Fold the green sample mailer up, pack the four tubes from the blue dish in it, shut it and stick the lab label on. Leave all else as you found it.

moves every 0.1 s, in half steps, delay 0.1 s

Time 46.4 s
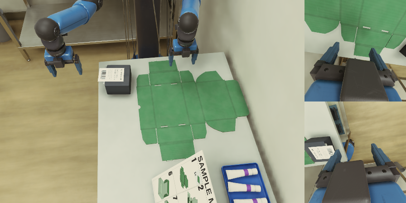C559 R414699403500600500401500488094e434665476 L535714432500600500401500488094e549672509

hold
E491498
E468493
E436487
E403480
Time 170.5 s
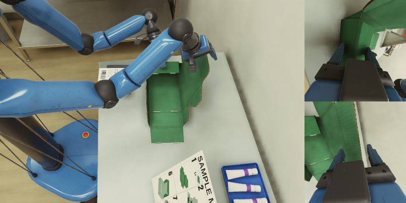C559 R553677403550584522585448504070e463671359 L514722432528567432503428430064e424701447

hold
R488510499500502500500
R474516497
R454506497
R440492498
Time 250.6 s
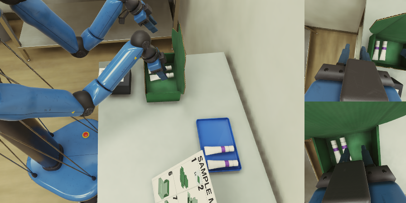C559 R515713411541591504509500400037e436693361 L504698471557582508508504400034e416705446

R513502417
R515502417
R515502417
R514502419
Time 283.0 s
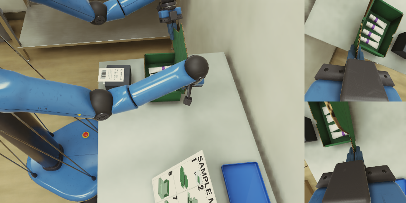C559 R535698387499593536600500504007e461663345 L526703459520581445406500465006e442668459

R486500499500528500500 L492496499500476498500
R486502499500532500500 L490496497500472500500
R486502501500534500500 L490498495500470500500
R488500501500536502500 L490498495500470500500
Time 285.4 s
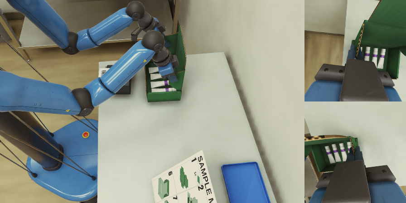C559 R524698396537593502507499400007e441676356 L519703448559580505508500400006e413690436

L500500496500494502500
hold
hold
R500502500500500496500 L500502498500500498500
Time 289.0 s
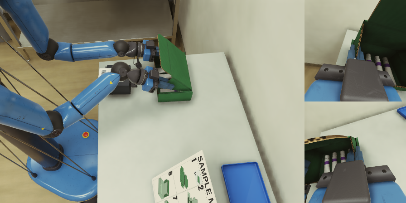C559 R524710396589545504503503400007e412692341 L523714447597521510511496401006e387695433

hold
hold
hold
hold
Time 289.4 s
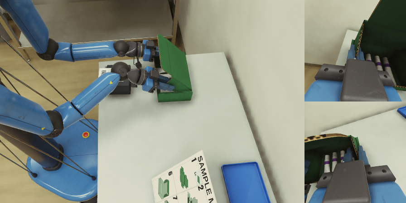C559 R524710397589545504503503400022e412692341 L523714447597521510511496401006e387695433

hold
R500498500
R478488498
R450474497
R434468497501498506500
R432466499505496513500
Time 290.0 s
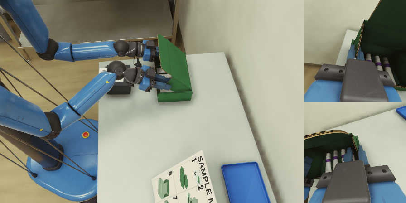C559 R518708396589545504503503400022e409693339 L523714447597521510511496401006e387695433

R436462499508496517500
R443460502508496519495 L500502500
R461454508510494523500
R480448516511492525488
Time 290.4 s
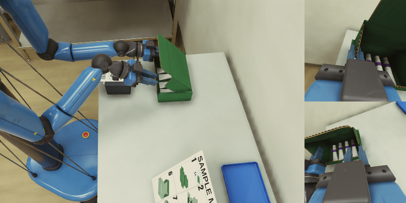C559 R504699396583554509505509401022e404694336 L523714447597521510511496401006e387695433

R493440525511492527500
R499434532511492529491
R500436538511492529500
R502444540511492529500
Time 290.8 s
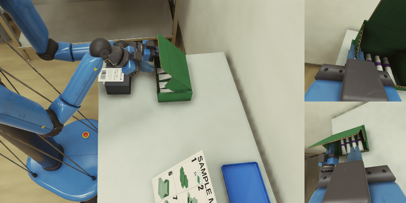C559 R501687401570569519509519402000e413691344 L523714447597521510511496401006e387695433

R509456545511492527500
R517468552511494527500
R526478557511494527500
R536484560511492525500
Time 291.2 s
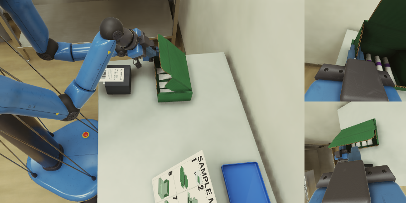C559 R503676413551581530509530405000e431681358 L523714447597521510511496401006e387695433

R540494556512492523500
R539506552510494521500
R539524550508496517500
R539538546508496515500
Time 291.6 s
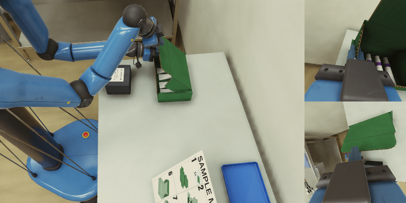C559 R512676426534586539507538408000e442672363 L523714447597521510511496401006e387695433

R525530531507496511500
R509512511
R502502500
hold
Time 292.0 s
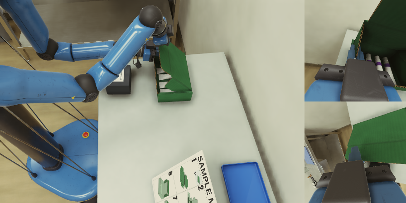C559 R516681431528586542507542410000e445669364 L523714447597521510511496401006e387695433

hold
hold
R492504501
R484506502500502500500
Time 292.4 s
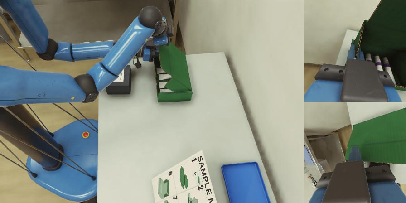C559 R516681431528586542507542410000e445669364 L523714447597521510511496401006e387695433

R480510500500502496500
R478512500501502494500
R480514500499504494500
R480518498499504494500
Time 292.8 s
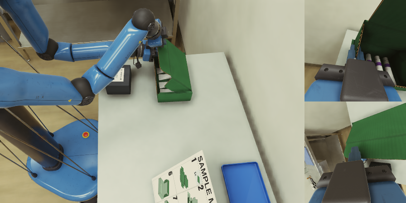C559 R512683431532585542506542410000e441673363 L523715447597520510511496401006e387695433

R482520498501502494500
R482522498501502494500
R484526498501502494500
R488528499500502496500
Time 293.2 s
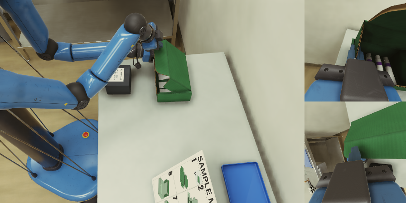C559 R508687431538583541507542410000e434678360 L522715447597521510511496401006e386695433

R492532499500504496500
R496534500498504496500
R498534500498502496500
R502532500501502494500
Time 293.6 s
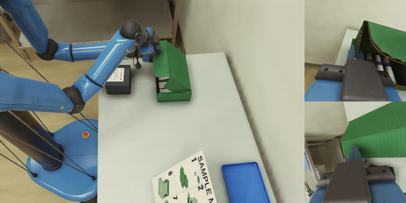C559 R508693431543581541506542410000e430681358 L523715447597521510511496401006e386695433

R504530500501504494500
R504524500498502496500
R504520500498502498500
R504522500498502498500
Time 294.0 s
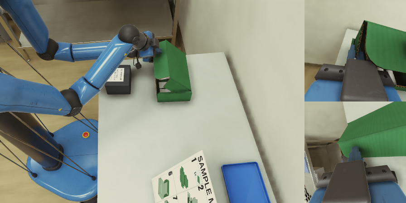C559 R509696431547578540507542410000e428682357 L523716447597521510511496401006e387695433

R504522500
hold
hold
R500512500500500504500
R498504500499498508500
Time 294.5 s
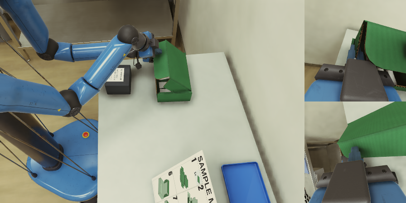C559 R509696431548578540507542410000e428683357 L523716447597520510511496401006e387695433

R496496500497496508500
R492492501497496508500 L500494502500500502518
hold
R496500500
